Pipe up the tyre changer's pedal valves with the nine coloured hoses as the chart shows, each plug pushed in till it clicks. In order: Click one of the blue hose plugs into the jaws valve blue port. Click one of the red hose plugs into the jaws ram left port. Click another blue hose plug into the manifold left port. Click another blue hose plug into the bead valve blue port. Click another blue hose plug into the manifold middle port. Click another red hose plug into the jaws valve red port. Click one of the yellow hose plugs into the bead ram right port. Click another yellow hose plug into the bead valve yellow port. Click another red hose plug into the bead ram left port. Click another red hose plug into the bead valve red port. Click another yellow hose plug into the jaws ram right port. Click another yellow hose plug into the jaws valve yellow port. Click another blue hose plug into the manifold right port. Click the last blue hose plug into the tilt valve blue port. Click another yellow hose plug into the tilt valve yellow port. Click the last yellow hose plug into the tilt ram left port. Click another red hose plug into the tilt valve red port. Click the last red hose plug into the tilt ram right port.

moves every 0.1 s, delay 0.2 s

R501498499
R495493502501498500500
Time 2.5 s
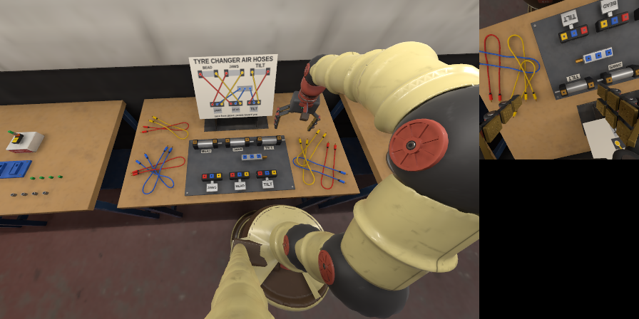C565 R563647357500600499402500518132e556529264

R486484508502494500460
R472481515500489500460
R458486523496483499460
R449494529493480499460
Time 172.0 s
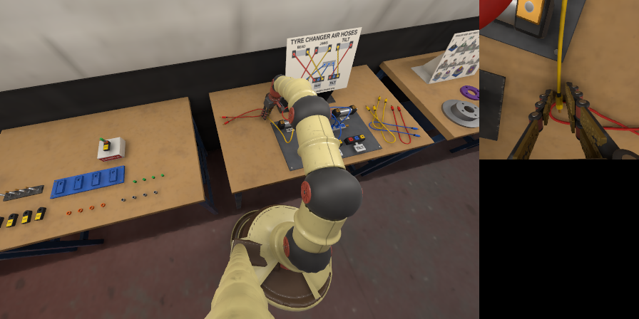C565 R548708426491599513419500441025e555589324

hold
R501500499500500500475
hold
hold
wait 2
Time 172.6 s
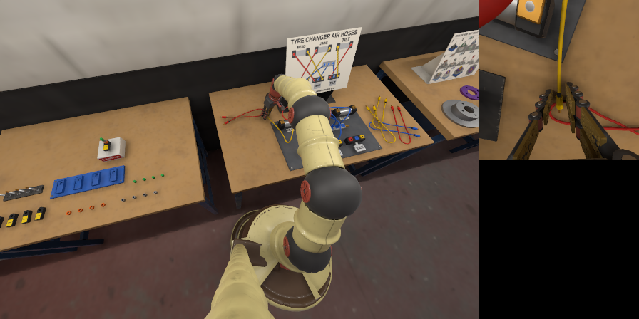C565 R548708426491599512419499441025e555590324

hold
hold
hold
hold
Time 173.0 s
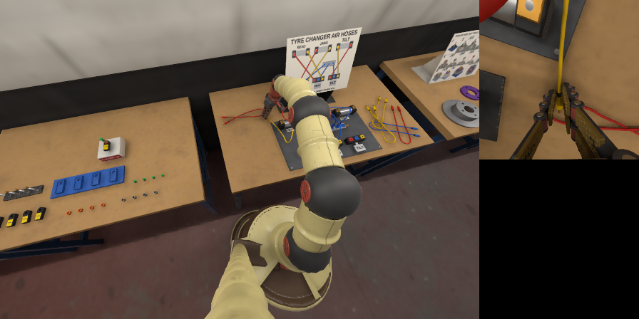C565 R548708426491599512419500441013e555590324

hold
R501498498
R501495498
R501491498
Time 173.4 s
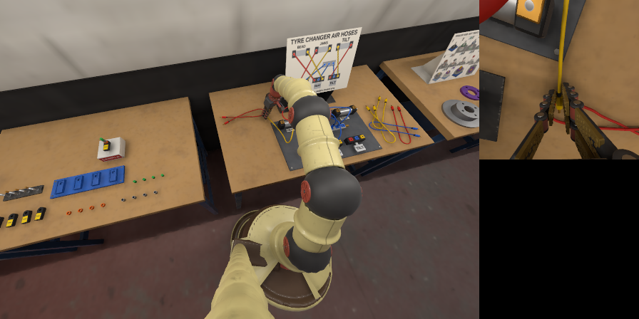C565 R548708426490599512419500442012e555589324

R501482499
R501475499
R501467499
R501463498
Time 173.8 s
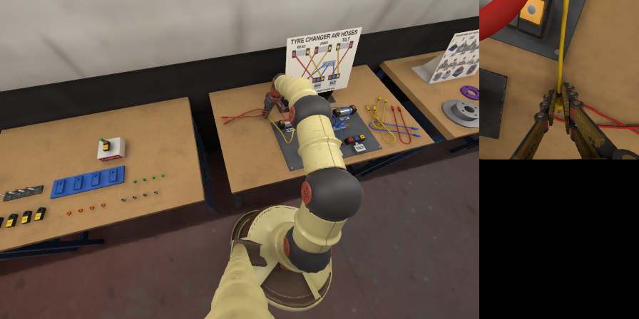C565 R549707425491599513419500441012e555588323

R501463497
R502467497
R502478497
hold
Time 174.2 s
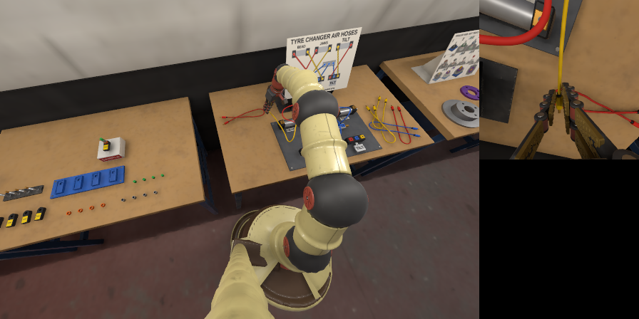C565 R549693425491599513419500441012e555580320

hold
hold
hold
hold
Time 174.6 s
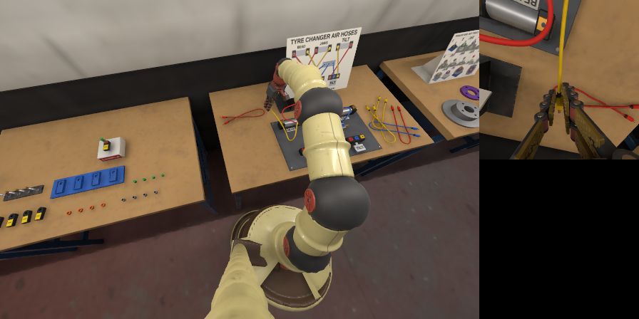C565 R549688425491599512419500441012e555578319

hold
R503482494501502501500
R507466489502505503500
R513451478502512507500
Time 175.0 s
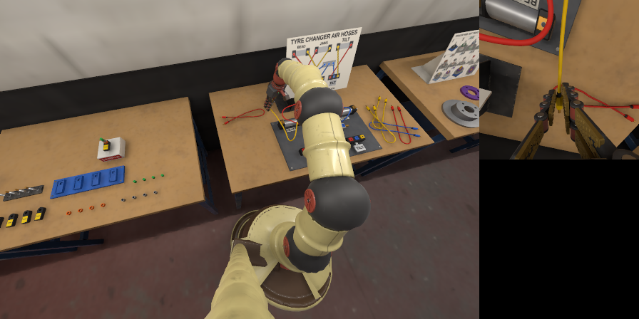C565 R549687425491599513419500441012e555578319

R518449467499518510500
R522449460497524514500
R524450456496527516500
R526452455496529518500
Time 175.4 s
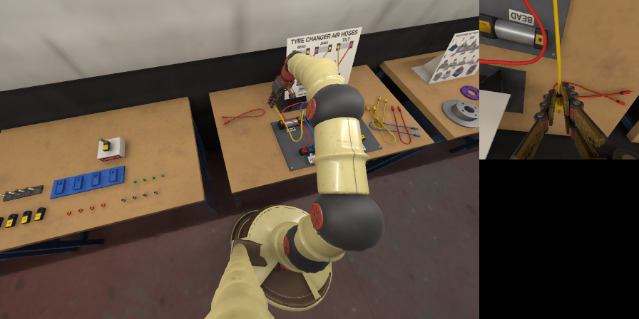C565 R553672417485597517411494454012e559566307

R526452454496530519500
R526452454496531520500
R526451454496531520500
R528453454497531520500
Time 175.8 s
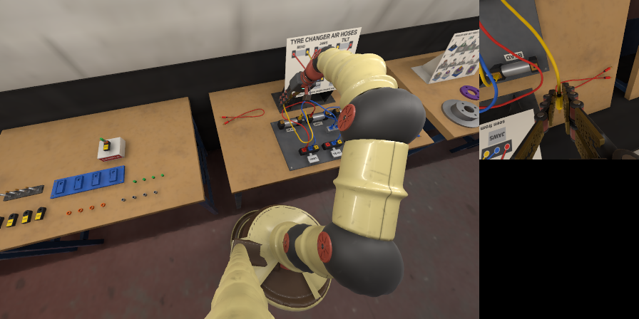C565 R563653400470593522405471492012e564552288

R532457455497531520500
R541469461496533522500
R549483469495534524500
R558499477493534525500
